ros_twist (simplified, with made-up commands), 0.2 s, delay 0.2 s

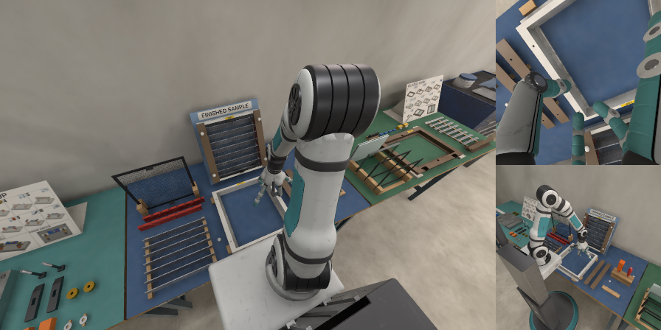R 397 -134 191, 0 -1 -100, 99 12 0, 45, tips 0 -30 146, 112 -36 130, 18 25 146, -18 25 146, -111 -36 131. Base. Camera 12 155 922, 59 -26 -76, -40 -92 0

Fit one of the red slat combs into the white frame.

twist: {linear: {x: 0.022, y: 0.067, z: -0.029}, angular: {x: 0.00, y: 0.01, z: -0.15}}
gripper: {position: 0.049}
thumb: {thumb_x: 0.000, thumb_y: 0.000, thumb_z: 0.000}
index: {index_x: 0.000, index_y: 0.000, index_z: 0.000}
middle: {middle_x: 0.000, middle_y: 0.000, middle_z: 0.000}
ring: {ring_x: 0.000, ring_y: 0.000, ring_z: 0.000}
little: {little_x: 0.000, little_y: 0.000, little_z: 0.000}
cmd_vel: {linear: {x: 0.000, y: 0.000}, angular: {z: 0.00}}
